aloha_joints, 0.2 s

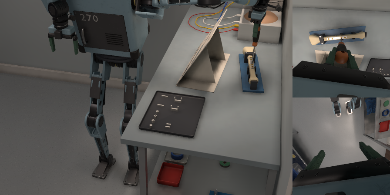R joints 169 -1 -147 139 -39 22 -112, 278 -111 203, 0 0 -100, 0 100 0, 110. L joints 136 55 76 87 72 80 -63, -55 747 239, -1 0 -100, 99 -17 -1, 31. Torso joints 482. Base. Camera 1792 782 1060, -79 -26 -55, -29 96 -2
[2.371, 0.966, 1.325, 1.523, 1.261, 1.393, -1.097, 0.28, 2.942, -0.015, -2.565, 2.421, -0.686, 0.386, -1.963, 1.00, 0.482, 0.000, 0.000, 0.000]

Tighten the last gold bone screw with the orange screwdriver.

[2.326, 0.965, 1.332, 1.531, 1.294, 1.416, -0.665, 0.20, 2.942, -0.015, -2.565, 2.421, -0.686, 0.385, -1.964, 1.00, 0.482, 0.000, 0.000, 0.000]
